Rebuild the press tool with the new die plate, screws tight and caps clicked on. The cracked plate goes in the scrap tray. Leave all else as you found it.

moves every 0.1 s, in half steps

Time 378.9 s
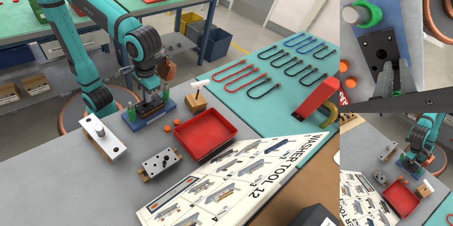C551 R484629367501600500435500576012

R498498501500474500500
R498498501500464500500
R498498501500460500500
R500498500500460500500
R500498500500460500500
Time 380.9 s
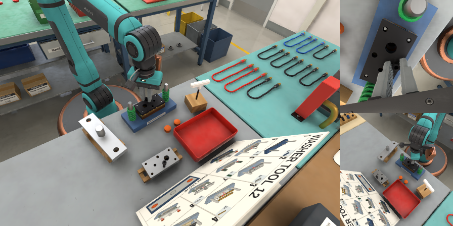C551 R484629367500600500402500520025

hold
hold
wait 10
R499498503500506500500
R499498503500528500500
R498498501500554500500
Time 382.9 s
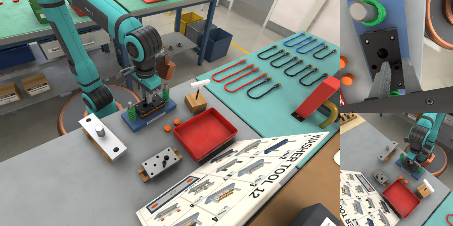C551 R484629367500600501434499575020

R499498503499580498500
R499498503499574498500
R498498501500552500500
hold
hold
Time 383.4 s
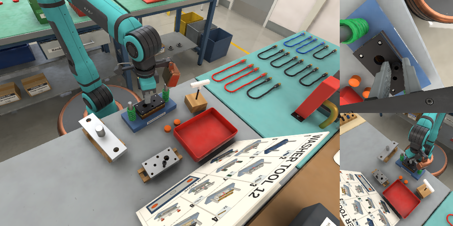C551 R484629367500600501469500595020

hold
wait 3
R499498503500500500493
hold
hold
R498498501500500500495
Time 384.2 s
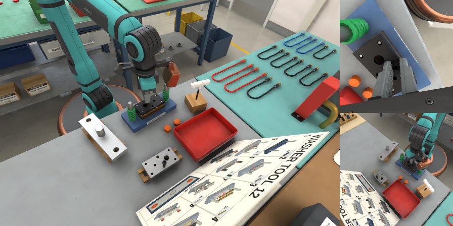C551 R484629367500600500468500595014

hold
R497498502500500500495
R497498502500500500504
hold
R498498501
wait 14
R498498501500498500500
R498498501500490500500
R498498501500482500500
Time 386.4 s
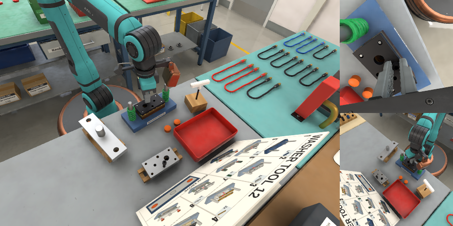C551 R484629367500600501467500594013

R498498501500474500500
R498498501500472500500
R498498501500472500500
R498498501500472500500
R498498501500472500500
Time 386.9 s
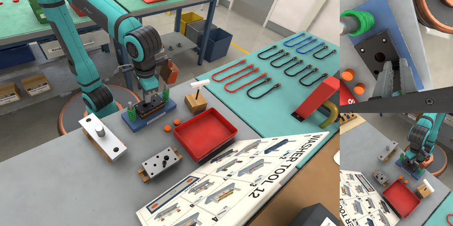C551 R484629367500600501450500587013

R498498501500472500500
R498498501500472500500
R499498503500472500500
R499498503499472498500
R499498503499472498500
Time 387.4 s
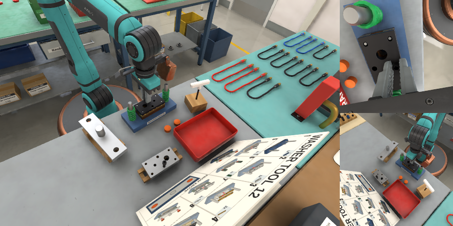C551 R484629367500600501434500575012

R498498501500472500500
R498498501500472500500
R498498501500472500500
R498498501500472500500
R498498501500472500500
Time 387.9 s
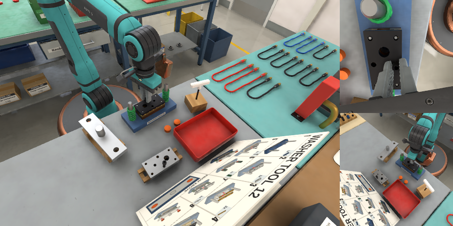C551 R484629367501600500420500560012

R498498501500472500500
R499498503500472500500
R499498503500470500500
R499498503500470500500
R498498501500472500500
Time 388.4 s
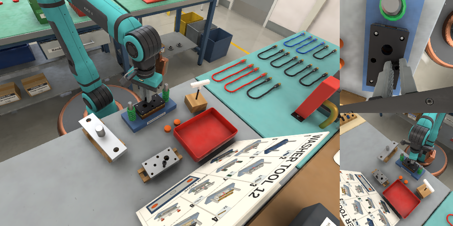C551 R484629367500600501409500542012

R498498501500472500500
R500498500500474500500
hold
R500498500500490500500
hold
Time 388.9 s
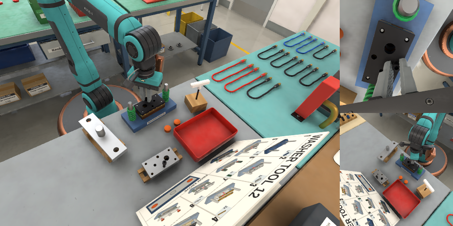C551 R484629367500600501404500528012

hold
hold
R498498501498494501500
R498498501498474501500
R498498501499452498500
R498498501499436498500
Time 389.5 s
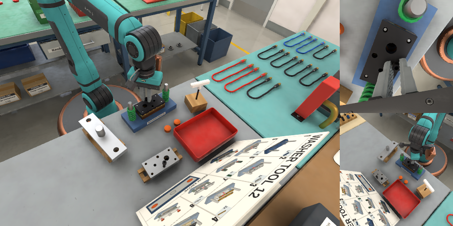C551 R484629367500600500401500516013

R498498501500430500500
R498498501498428501500
R498498501501434502500
R498498501500454500500
hold
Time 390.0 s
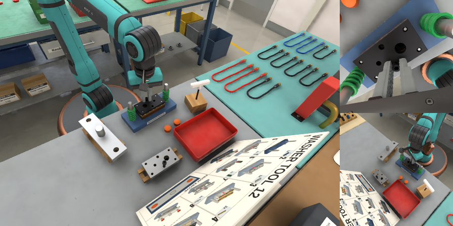C551 R484629366500600500405500469012

hold
hold
hold
hold
R498496501
hold
hold
R498498501
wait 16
R498498501500500500514
R498498501500500500509
hold
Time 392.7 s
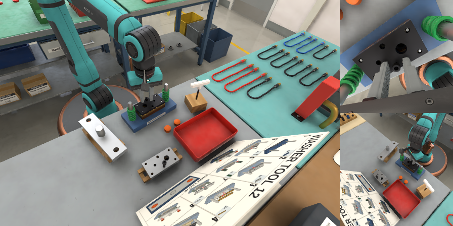C551 R484629366500600500406500466021

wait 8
R499498503500506500500
R499498503500528500500
R499498503500554500500
R500498500500572500500
R500498500500578500500
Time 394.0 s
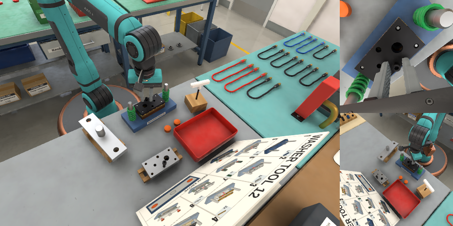C551 R484629366500600500400500495021

R500498500500580500500
R499498503500580500500
R499498503499580498500
R499498503499580498500
R498498501499580498500
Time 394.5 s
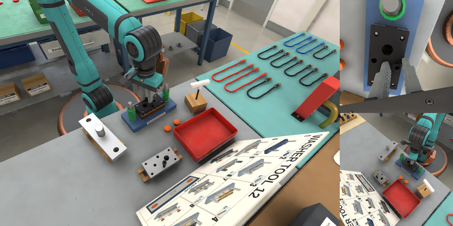C551 R484629367500600500414500551021

R498498501500580500500
R498498501500580500500
R499498503500580500500
R499498503500580500500
R499498503500580500500
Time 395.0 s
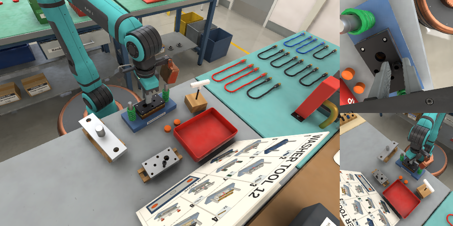C551 R484629367500600500456500590021

R498498501500580500500
R498498501499580498500
R498498501499580498500
R498498501499580498500
R498498501500580500500
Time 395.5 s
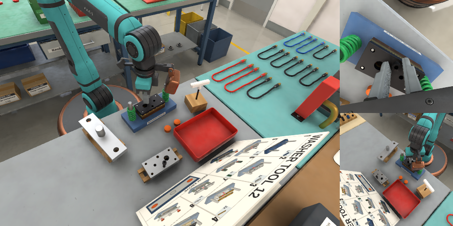C551 R484629367501600500513500599021

R498498501500580500500
R498498501500580500500
R501498502500578500500
R501498502500578500500
R501498502500580500500
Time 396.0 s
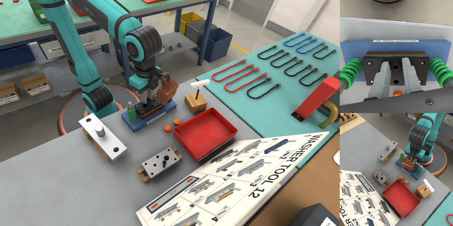C551 R485629367500600500565500576021

R498498501500580500500
R497498502500580500500
R497498502500580500500
R498498501500580500500
R498498501500580500500
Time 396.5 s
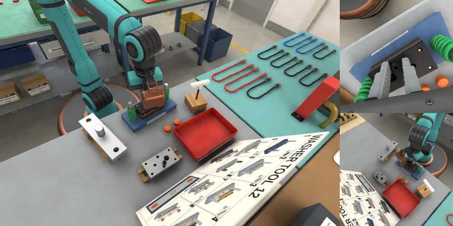C551 R484629366500600500596500528021

R501498502500580500500
R499498503500580500500
R499498503500580500500
R498498501500580500500
R500498500500580500500
